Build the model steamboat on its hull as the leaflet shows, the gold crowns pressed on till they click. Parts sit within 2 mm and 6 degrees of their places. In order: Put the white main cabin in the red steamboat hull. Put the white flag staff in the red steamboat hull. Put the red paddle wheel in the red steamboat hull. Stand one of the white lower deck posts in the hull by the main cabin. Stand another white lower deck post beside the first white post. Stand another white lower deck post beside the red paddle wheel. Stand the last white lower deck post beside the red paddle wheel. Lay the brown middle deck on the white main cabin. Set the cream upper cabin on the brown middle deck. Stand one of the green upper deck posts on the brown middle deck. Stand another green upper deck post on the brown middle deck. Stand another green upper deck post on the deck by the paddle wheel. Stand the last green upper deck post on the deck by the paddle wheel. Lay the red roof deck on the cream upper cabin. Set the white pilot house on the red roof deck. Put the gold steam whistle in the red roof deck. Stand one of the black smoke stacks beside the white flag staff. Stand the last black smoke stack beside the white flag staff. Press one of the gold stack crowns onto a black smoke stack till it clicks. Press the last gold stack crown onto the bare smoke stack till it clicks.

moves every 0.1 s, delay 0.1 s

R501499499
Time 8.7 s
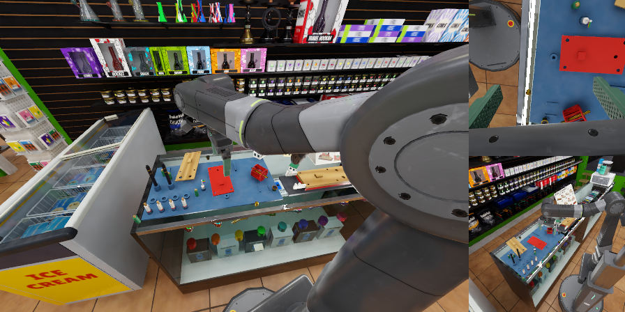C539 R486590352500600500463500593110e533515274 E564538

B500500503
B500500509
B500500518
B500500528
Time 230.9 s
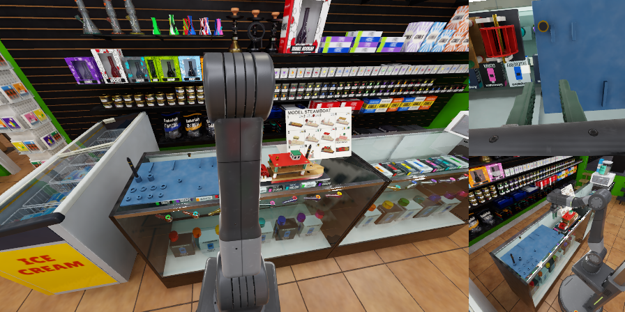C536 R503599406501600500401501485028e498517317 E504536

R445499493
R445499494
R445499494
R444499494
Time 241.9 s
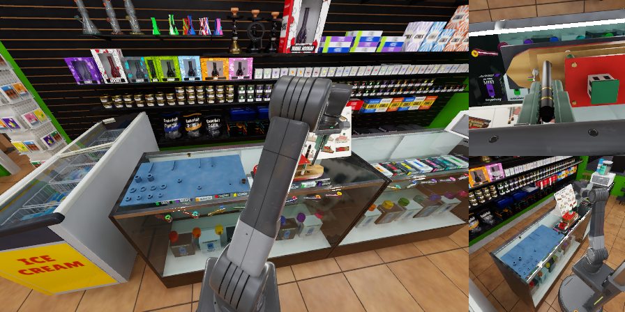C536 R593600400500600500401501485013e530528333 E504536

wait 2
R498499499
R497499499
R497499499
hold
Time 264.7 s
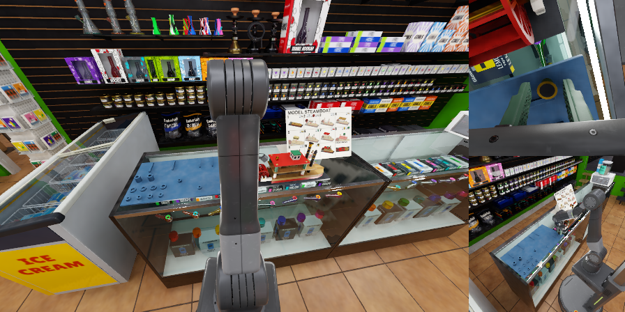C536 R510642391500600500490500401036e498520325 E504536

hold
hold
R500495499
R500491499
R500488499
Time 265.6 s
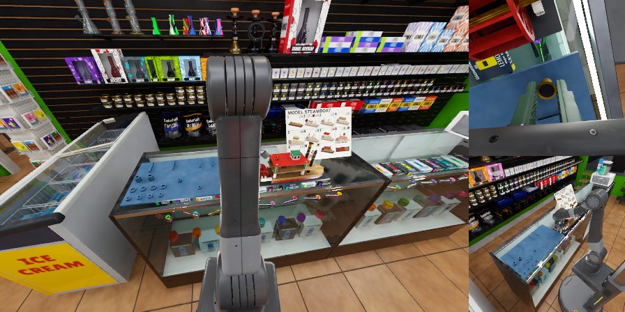C536 R510638391500600500490500401022e499519322 E504536

R500487500500501500500
R501473500500502500500
R504465499500503500500
R508465499500503500500
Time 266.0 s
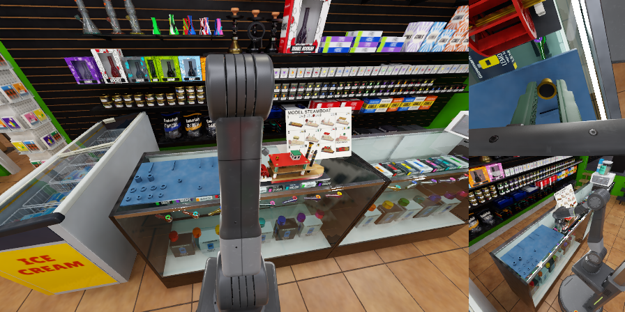C536 R510632391500600500488500401022e499518318 E504536

R516467501500503500500
R524469503500503500500
R533471504500503500500
R540473505500503500500
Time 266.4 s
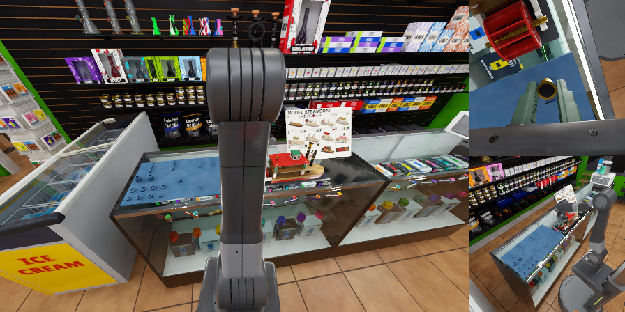C536 R516618392500600500484500401022e501516312 E504536

R547476506500504500500
R551479507500505500500
R553481507500504500500
R554484507500504499500
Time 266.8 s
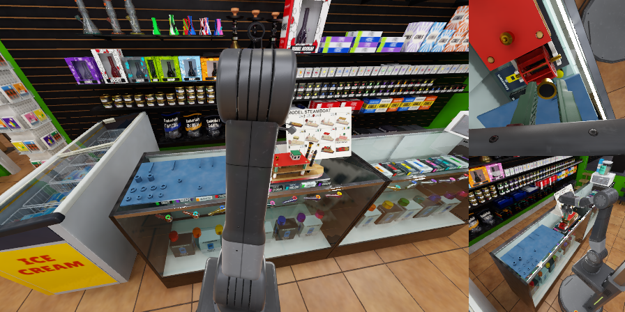C536 R535607395499600501478500402022e505516313 E504536

R555486507500504499500
R555487507500505499500
R555487507500505499500
R554487506500504500500
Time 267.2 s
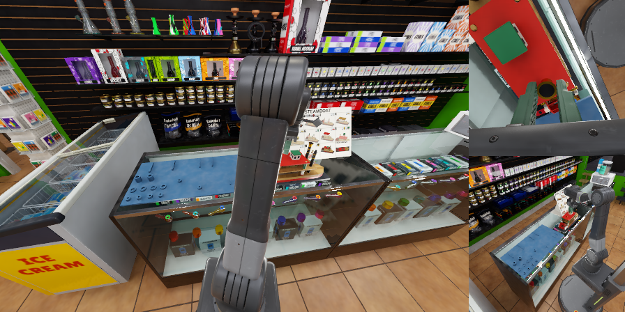C536 R559601398499600500472500404022e513519321 E504536

R554487506500504500500
R552488506500504499500
R544492506500503499500
R535497504500503500500
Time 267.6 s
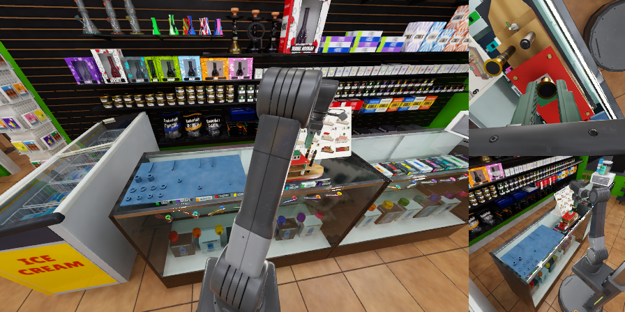C536 R582596401499600500466500406022e524524329 E504536

R521504502
R510510500
R502508499
hold
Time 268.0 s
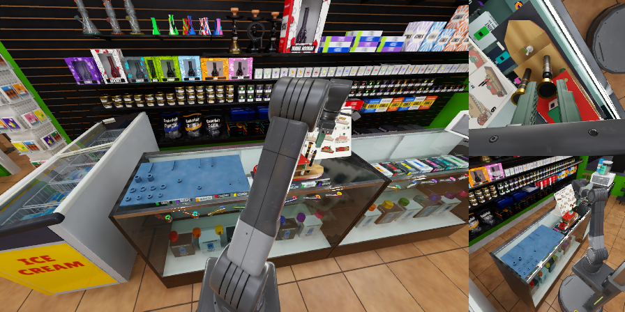C536 R592598402499600500463500407022e530528334 E504536

hold
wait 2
R498499499
R497499499
R497498499
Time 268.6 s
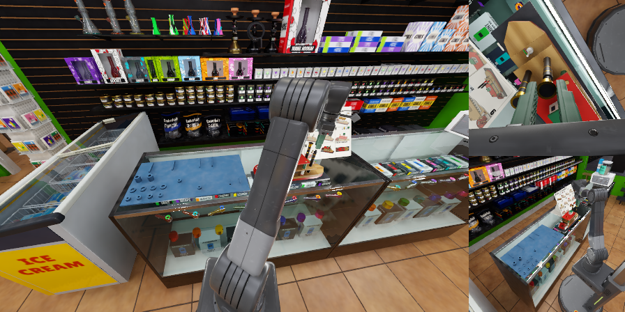C536 R593598402499600500463500407022e531529334 E504536

hold
hold
hold
R499504499500500499500
R499508498
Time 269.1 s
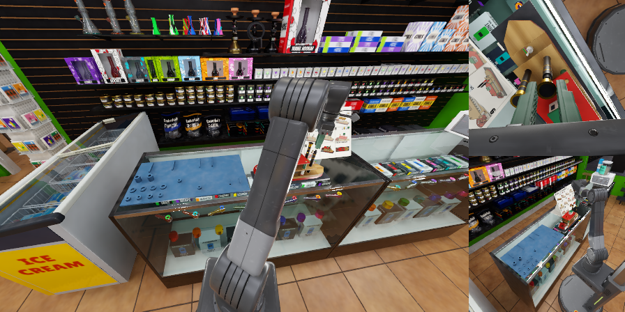C536 R592598402499600500463500407022e530528334 E504536

R498507498
R498505498
R499507499
R499509499
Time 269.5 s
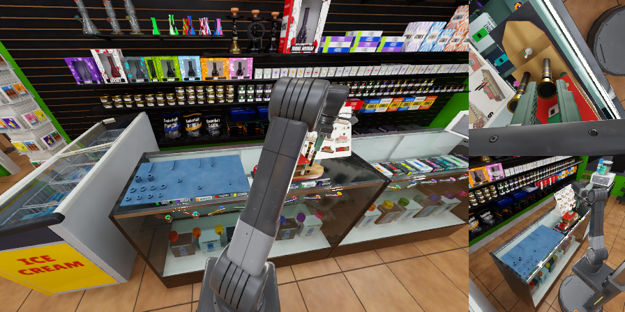C536 R592601402500600500463500407022e530528334 E504536

R499507499
hold
hold
R499502500
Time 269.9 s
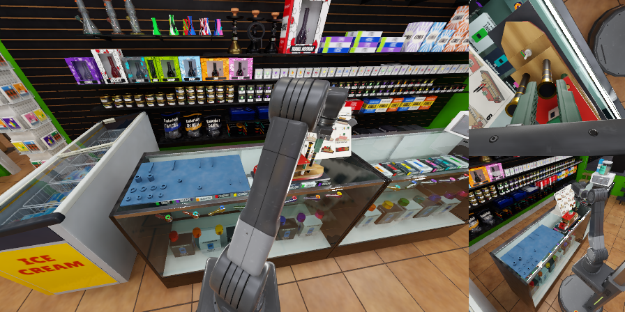C536 R592603402500600500463500407022e531529335 E504536

R499499500
R499497499
R499495499500500500500
hold
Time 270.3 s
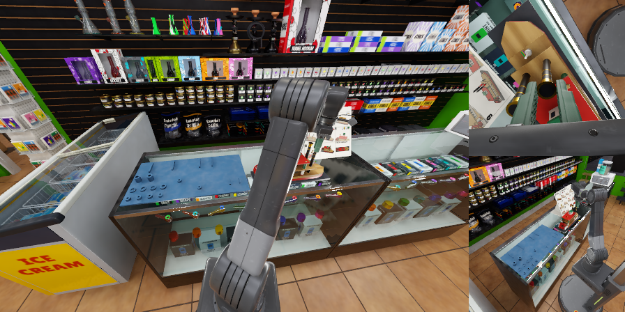C536 R592603402500600500463500407022e530529335 E504536

hold
hold
R499500499
R499501499
R498503499
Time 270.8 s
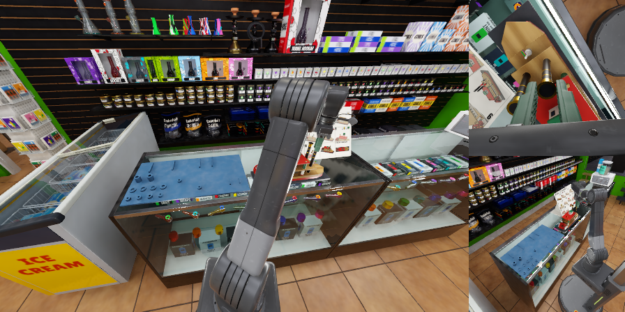C536 R592602402500600500463500407022e531529335 E504536

R498503499
hold
hold
R499501499500500500515
R499501499500500500510
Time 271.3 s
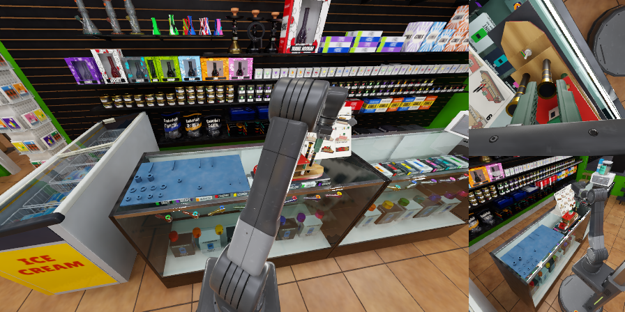C536 R592603402500600500463500407022e531529335 E504536

hold
hold
hold
hold
hold
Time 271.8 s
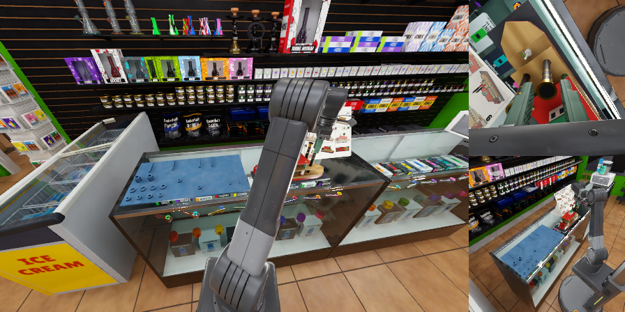C536 R592603402500600500463500407032e531529335 E504536

hold
R497489496
R494479492
R487474483
R479474474500500500528
R473473467
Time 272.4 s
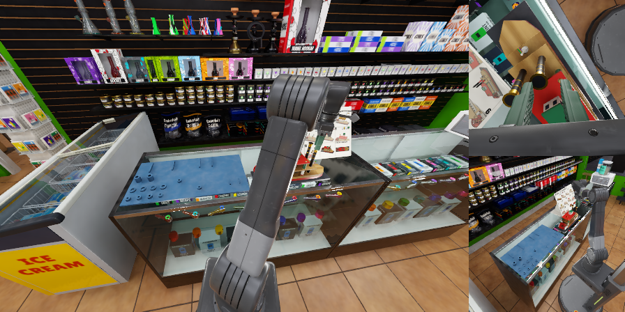C536 R590597399500600500463500407032e528526331 E504536

R470473463
R471476463
R473480467
R479489475
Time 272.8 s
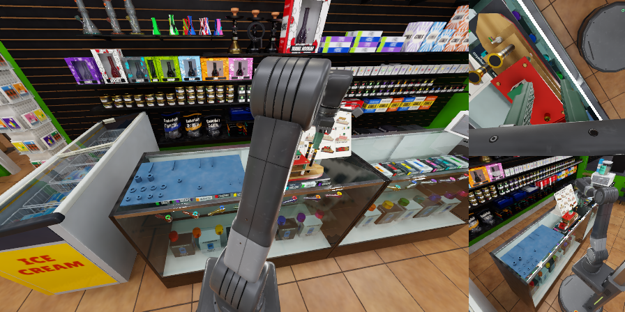C536 R578586385500600500463500407032e518518315 E504536

R486497482
R493501491
hold
hold
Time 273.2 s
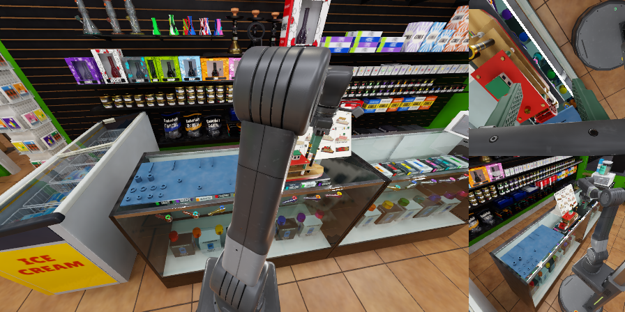C536 R572583377500600500463500407060e512515307 E504536

hold
hold
hold
hold
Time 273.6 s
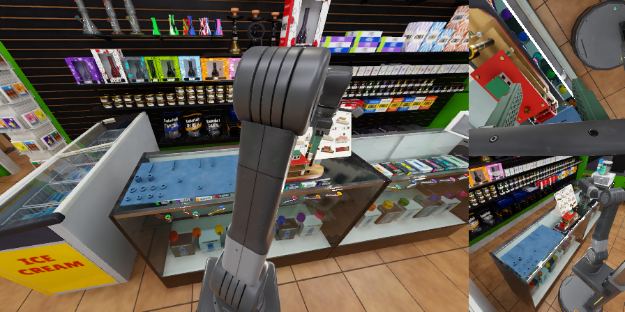C536 R572584377500600500463500407060e512515307 E504536

hold
R500500499
hold
hold
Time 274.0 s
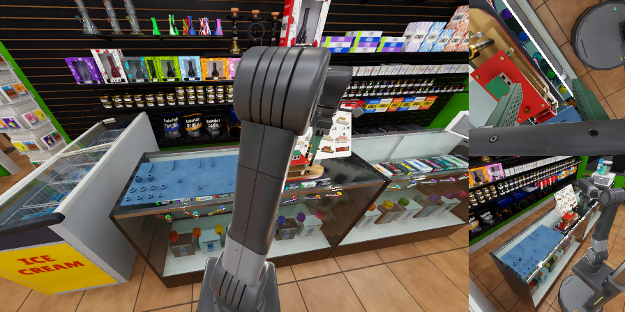C536 R572584377500600500463500407060e512515307 E504536

hold
hold
hold
hold
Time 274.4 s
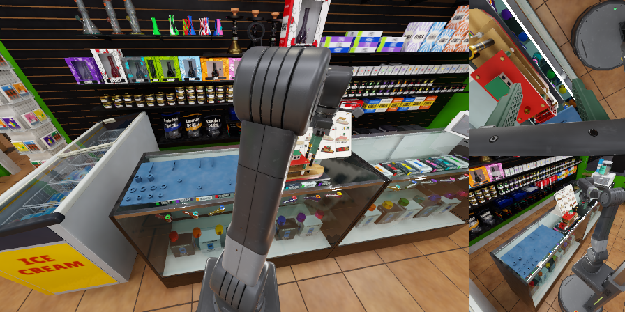C536 R572584377500600500463500407060e512516307 E504536

done
